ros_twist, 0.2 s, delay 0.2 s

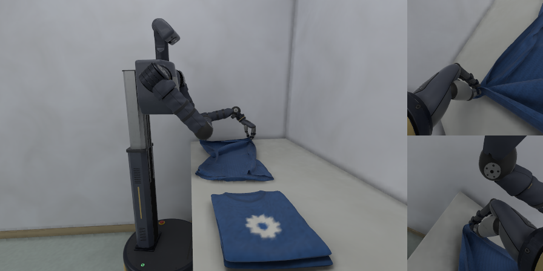R 225 293 70, -4 27 -96, -15 95 28, 0, tips 16 40 124, 22 48 125, 7 48 126, -13 47 122, -27 49 109. L 570 347 70, 8 -4 -100, -90 42 -9, 0, tips 15 -39 126, 21 -52 126, 7 -53 128, -13 -47 122, -28 -49 110. Base. Camera 378 -1178 447, -9 97 -23, 100 9 -2

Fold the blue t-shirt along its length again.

right_twist: {linear: {x: 0.005, y: 0.033, z: -0.061}, angular: {x: 0.20, y: 0.04, z: 0.04}}
right_gripper: {position: 0.000}
right_thumb: {thumb_x: 0.000, thumb_y: 0.000, thumb_z: 0.000}
right_index: {index_x: 0.000, index_y: 0.000, index_z: 0.000}
right_middle: {middle_x: 0.000, middle_y: 0.000, middle_z: 0.000}
right_ring: {ring_x: 0.000, ring_y: 0.000, ring_z: 0.000}
right_little: {little_x: 0.000, little_y: 0.000, little_z: 0.000}
left_twist: {linear: {x: -0.002, y: 0.033, z: -0.062}, angular: {x: 0.00, y: -0.01, z: 0.16}}
left_gripper: {position: 0.000}
left_thumb: {thumb_x: 0.000, thumb_y: 0.000, thumb_z: 0.000}
left_index: {index_x: 0.000, index_y: 0.000, index_z: 0.000}
left_middle: {middle_x: 0.000, middle_y: 0.000, middle_z: 0.000}
left_ring: {ring_x: 0.000, ring_y: 0.000, ring_z: 0.000}
left_little: {little_x: 0.000, little_y: 0.000, little_z: 0.000}
cmd_vel: {linear: {x: 0.000, y: 0.000}, angular: {z: 0.00}}
